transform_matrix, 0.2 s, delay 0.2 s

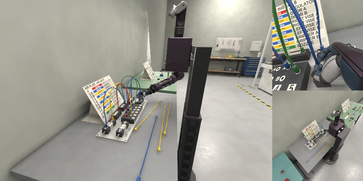R 339 -84 73, 19 82 -54, 97 -23 0, 0, tips 15 31 89, 16 44 90, 5 38 53, -9 37 47, -18 35 43. Base. Camera 27 1043 541, 27 -91 -31, -96 -30 2
matrix: 0.124 0.974 0.189 0.339 0.530 -0.226 0.818 -0.084 0.839 -0.001 -0.544 0.073; gripper: 0.000; thumb: 0.015 0.031 0.089; index: 0.016 0.044 0.090; middle: 0.005 0.038 0.053; ring: -0.009 0.037 0.047; little: -0.018 0.035 0.043
base: 0.000 0.000 0.000

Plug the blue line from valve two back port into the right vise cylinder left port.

matrix: 0.125 0.974 0.188 0.338 0.531 -0.226 0.817 -0.084 0.838 -0.002 -0.545 0.059; thumb: 0.019 0.055 0.072; index: 0.021 0.022 0.071; middle: 0.005 0.038 0.052
